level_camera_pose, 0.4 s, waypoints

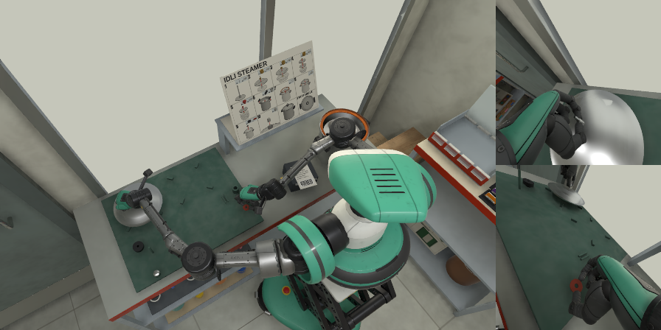R -7 1224 571, -6 99 -11, -87 0 49, 11, tips 17 29 106, 18 65 107, 6 44 68, -10 42 60, -22 41 54. L -468 1180 573, 4 98 17, 97 1 -24, 0, tips 18 -35 106, 22 -52 108, 6 -45 62, -10 -42 56, -22 -42 51. Base. Camera 1252, 0 84 54, 100 0 0
R498806393494599489413500549011t500500500i500500500m500500500r500500500l500500500 L383795393504598517597501476000t500500500i500500500m500500500r500500500l500500500 B500500500

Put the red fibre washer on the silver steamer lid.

R498786393495599490413500549009t500501499i500499499l501499501 L401787393504598518597500475000t501493496i499507495r500501501l501501501
